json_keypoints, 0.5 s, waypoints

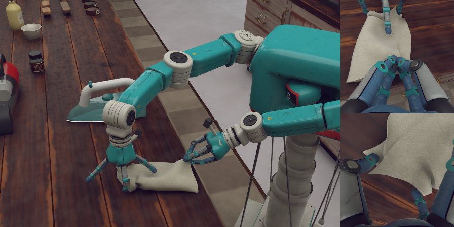R 650 -403 16, 9 2 -100, 72 69 7, 81, tips 0 -46 123, 96 0 108, 0 48 123, -96 0 108. L 507 -258 46, 47 -74 -49, -41 -67 62, 0, tips 0 5 124, 7 0 127, 0 -6 126, -6 0 125. Camera 1320 116 819, -73 -39 -57, -48 88 0
{"right": {"points": [639.9, -405.7, 135.5, 614.0, -438.2, 12.2, 686.1, -368.4, 19.7], "thumb": [0.0, -46.3, 123.4], "index": [95.9, 0.0, 108.4], "middle": [0.0, 47.7, 123.2], "ring": [-96.4, 0.0, 108.5]}, "left": {"points": [451.1, -169.7, 104.8, 503.2, -264.8, 52.6, 511.5, -251.4, 40.3], "thumb": [0.0, 5.2, 123.7], "index": [7.0, 0.0, 126.7], "middle": [0.0, -6.5, 126.4], "ring": [-5.7, 0.0, 125.1]}}

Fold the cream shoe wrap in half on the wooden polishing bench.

{"right": {"points": [640.1, -406.4, 132.0, 614.5, -438.6, 8.4, 687.1, -368.1, 16.7], "thumb": [0.0, -46.7, 123.9], "index": [96.0, 0.0, 108.3], "middle": [0.0, 47.6, 123.4], "ring": [-96.3, 0.0, 108.6]}, "left": {"points": [440.5, -180.4, 95.2, 493.7, -275.0, 42.9, 501.8, -261.5, 30.6], "thumb": [0.0, -7.7, 116.5], "index": [-15.6, 0.0, 112.5], "middle": [0.0, 15.9, 112.3], "ring": [14.8, 0.0, 112.0]}}
